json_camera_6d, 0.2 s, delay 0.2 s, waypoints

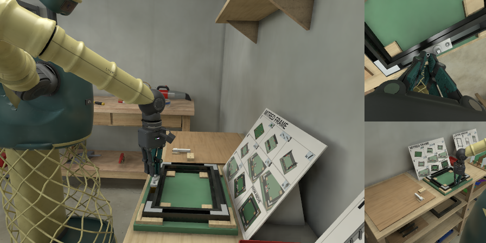R -102 163 807, -2 97 24, -72 15 -68, 8. Camera 1294, 3 -97 -25
{"arm": {"position": [-0.102, 0.163, 0.807], "rotation": [0.696, 0.191, -0.692, -0.718, 0.154, -0.679], "gripper": 0.008}}

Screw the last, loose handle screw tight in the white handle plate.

{"arm": {"position": [-0.100, 0.163, 0.807], "rotation": [0.641, 0.203, -0.741, -0.768, 0.142, -0.625], "gripper": 0.007}}
